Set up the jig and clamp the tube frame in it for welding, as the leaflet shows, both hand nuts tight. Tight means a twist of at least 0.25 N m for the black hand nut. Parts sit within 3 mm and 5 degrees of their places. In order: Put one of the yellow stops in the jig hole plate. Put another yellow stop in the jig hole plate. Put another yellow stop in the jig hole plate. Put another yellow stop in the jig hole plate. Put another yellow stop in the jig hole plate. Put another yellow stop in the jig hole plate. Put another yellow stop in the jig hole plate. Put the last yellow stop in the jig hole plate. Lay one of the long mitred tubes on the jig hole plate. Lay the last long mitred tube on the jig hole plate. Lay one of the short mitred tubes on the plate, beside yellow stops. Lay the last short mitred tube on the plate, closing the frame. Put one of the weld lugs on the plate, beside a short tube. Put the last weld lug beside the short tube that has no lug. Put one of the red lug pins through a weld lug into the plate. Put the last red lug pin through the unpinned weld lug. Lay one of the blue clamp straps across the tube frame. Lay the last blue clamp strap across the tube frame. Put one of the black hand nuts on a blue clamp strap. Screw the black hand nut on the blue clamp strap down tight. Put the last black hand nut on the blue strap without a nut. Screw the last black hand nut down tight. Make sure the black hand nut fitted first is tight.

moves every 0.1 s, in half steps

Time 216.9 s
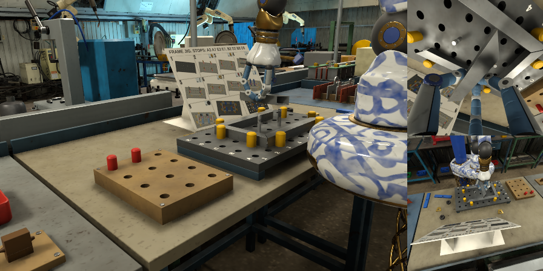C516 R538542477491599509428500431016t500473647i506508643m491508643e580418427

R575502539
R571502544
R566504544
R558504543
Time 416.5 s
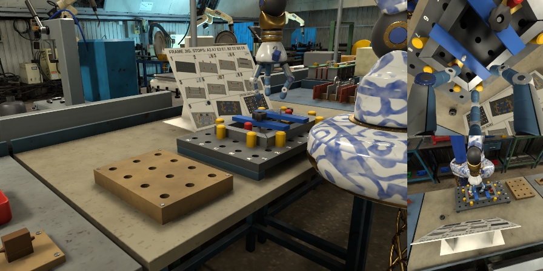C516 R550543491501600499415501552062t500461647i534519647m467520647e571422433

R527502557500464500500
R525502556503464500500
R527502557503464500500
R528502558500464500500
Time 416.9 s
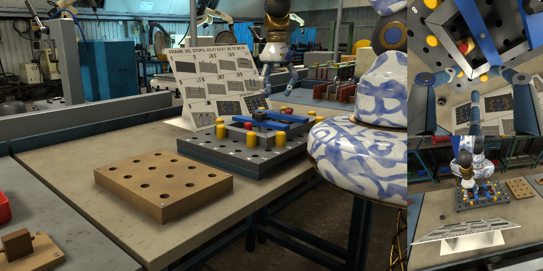C516 R555543503501600500404501528062t500461647i534519647m467520647e571424441

R528502558500464500500
R528502558500462500500
R528502558501462501500
R528502561501464501500
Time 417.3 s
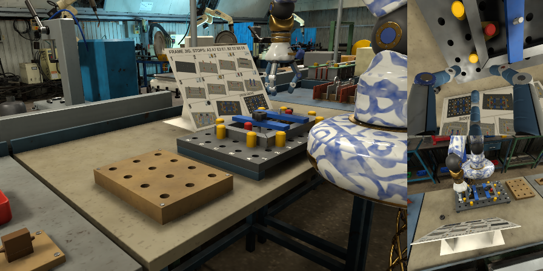C516 R561544515500600499400500501062t500461647i534519647m467520647e573428450

R528502558501464499500
R527500557501464499500
R525500558501464501500
R527500560501464501500
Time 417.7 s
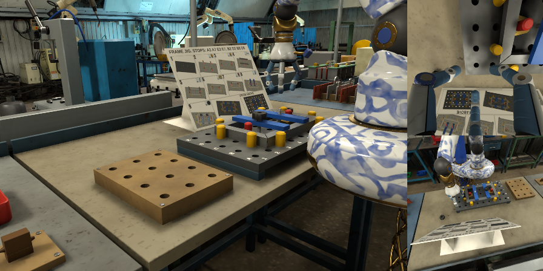C516 R566544528500600499403500475062t500461647i534519647m467520647e575433458

R527502560500464500500
R524502560500464500500
R524502560501464501500
R528502558503464500500
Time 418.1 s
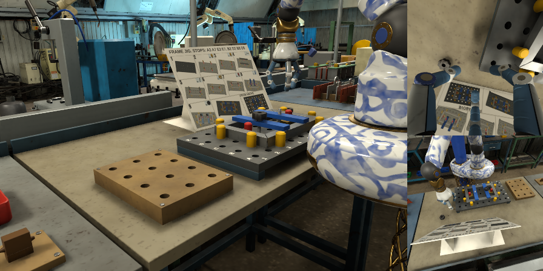C516 R571544540500600499413500450062t500461647i534519647m467520647e579439467

R529502557503464500500
R528502558501464501500
R528504558501464501500
R528504555500466500500
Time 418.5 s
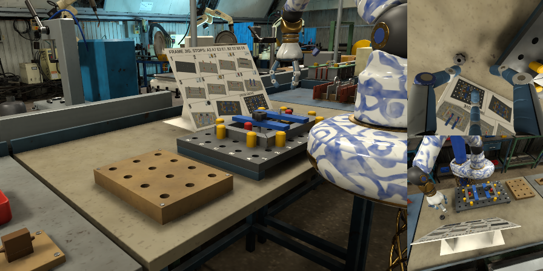C516 R577545552500600499429500429062t500461647i534519647m467520647e584447475

R523504551500468500500
R519508544503470500500
R516518536503472500500
R514528526501476501500
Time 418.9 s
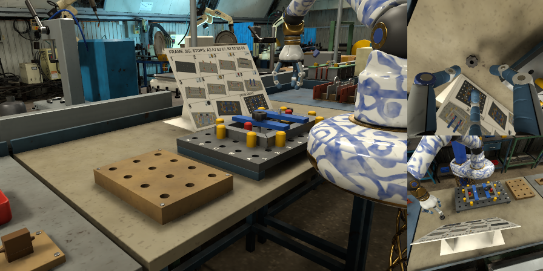C516 R580548561500600500446500416062t500461647i534519647m467520647e587456482

R509540517500478500500
R505546510500480500500
R500546503503484500500
R501542501503488500500
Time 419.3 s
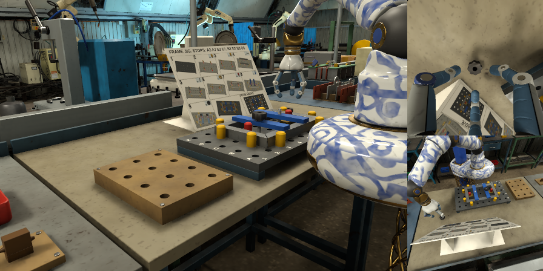C516 R581557563500600500457500410062t500461647i534519647m467520647e588463485

R500536500500490500500
R500530500500492500500
R497522500500494500500
R499516499
